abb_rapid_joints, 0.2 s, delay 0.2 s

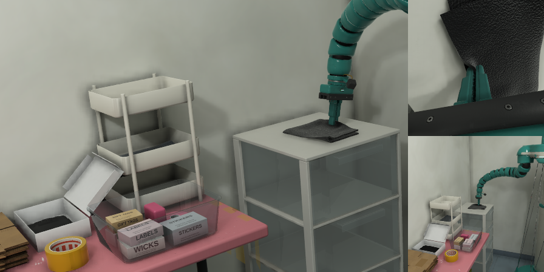R joints 97 30 -17 -7 12 -22 -25, 340 -739 131, 14 15 -98, 67 71 21, 3. Torso joints 824. Camera 213 1314 679, 26 -93 -26, -97 -24 -10
MoveAbsJ [97.1,29.9,-17.0,-7.0,12.1,-22.0,-24.9], vmax, fine, tool0;
g_MoveTo 2.7;
Set_torso [823.9];

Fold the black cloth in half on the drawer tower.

MoveAbsJ [98.2,31.0,-18.2,-8.7,15.0,-20.5,-23.7], vmax, fine, tool0;
g_MoveTo 0.4;
